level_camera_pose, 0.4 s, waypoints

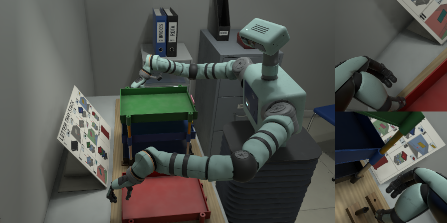R -139 727 1291, 0 100 0, -89 0 -46, 34, tips 13 16 104, 17 62 105, 3 62 105. L -144 795 695, 0 100 0, 99 0 13, 29, tips 12 -18 104, 18 -60 105, 4 -60 105. Base. Camera 888, 1 53 85, 100 -3 0
R465682573500600500411500454034t500500500i500500500m500500500 L464699424500600500599500513029t500500500i500500500m500500500 B500500500

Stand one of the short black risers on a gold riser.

R464706573500600500411500454033t500499500i500501500 Li500499500
